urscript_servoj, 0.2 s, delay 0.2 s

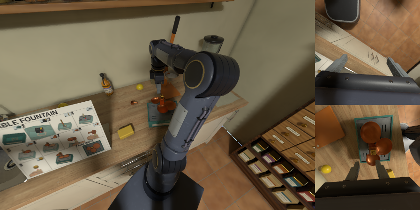R joints 42 -3 8 90 -16 81 -76, 310 -473 227, 0 1 -100, -68 73 0, 44. L joints 16 6 0 89 -20 80 -14, 392 398 213, 0 0 -100, 0 100 0, 110. Torso joints 537. Base. Head -54 48. Camera 18 -64 639, 39 -54 -74, -81 -59 0
servoj([0.7261, -0.0441, 0.1391, 1.5766, -0.2802, 1.4152, -1.3196]) # right
rq_move(153) # right
servoj([0.2831, 0.1001, 0.0009, 1.5538, -0.3410, 1.3979, -0.2381]) # left
rq_move(0) # left
set_torso([0.537])
set_base([0.000, 0.000, 0.0000])
set_head([-0.9422, 0.8371])

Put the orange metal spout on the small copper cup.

servoj([0.6740, 0.1202, 0.2459, 1.4573, -0.3472, 1.4172, -1.1462]) # right
servoj([0.2828, 0.1000, 0.0011, 1.5523, -0.3411, 1.3997, -0.2380]) # left
set_base([0.000, 0.000, 0.0005])
